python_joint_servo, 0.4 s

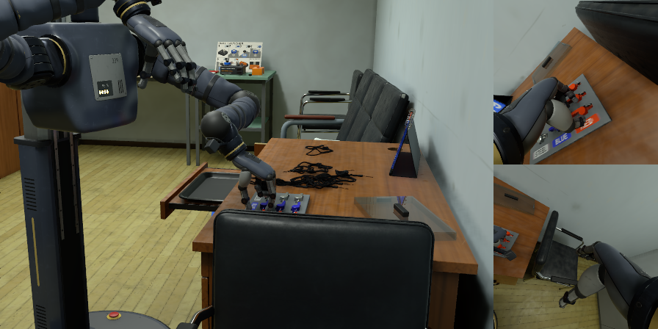R joints 114 63 -83 123 -98 89 -120, 471 -236 1116, 0 0 -100, 100 0 0, 96, tips 15 -12 123, 21 106 124, 4 106 125, -13 107 122, -28 104 102. L joints 63 18 -84 98 25 -94 90, 546 28 803, 3 4 -100, -97 -25 -3, 19, tips 15 -22 124, 15 -69 126, 7 -43 73, -10 -41 65, -21 -39 58. Torso joints 642. Base. Camera 1122 -1148 1234, -45 86 -24, 89 46 1
right.servo_j([1.992, 1.093, -1.456, 2.141, -1.703, 1.555, -2.098])
right.gripper.move(0.096)
right.move_thumb(0.015, -0.012, 0.123)
right.move_index(0.021, 0.106, 0.124)
right.move_middle(0.004, 0.106, 0.125)
right.move_ring(-0.013, 0.107, 0.122)
right.move_little(-0.028, 0.104, 0.102)
left.servo_j([1.093, 0.316, -1.459, 1.712, 0.436, -1.642, 1.574])
left.gripper.move(0.019)
left.move_thumb(0.015, -0.022, 0.124)
left.move_index(0.015, -0.069, 0.126)
left.move_middle(0.007, -0.043, 0.073)
left.move_ring(-0.010, -0.041, 0.065)
left.move_little(-0.021, -0.039, 0.058)
torso.move(0.642)
base.move(0.000, 0.000, 0.000)

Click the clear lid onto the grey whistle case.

right.servo_j([1.993, 1.091, -1.456, 2.141, -1.702, 1.557, -2.096])
left.servo_j([1.160, 0.461, -1.400, 1.885, 0.536, -1.697, 1.540])
left.gripper.move(0.016)
left.move_thumb(0.015, -0.025, 0.124)
left.move_index(0.015, -0.068, 0.126)
left.move_middle(0.007, -0.043, 0.074)
left.move_ring(-0.010, -0.040, 0.066)
left.move_little(-0.021, -0.039, 0.059)
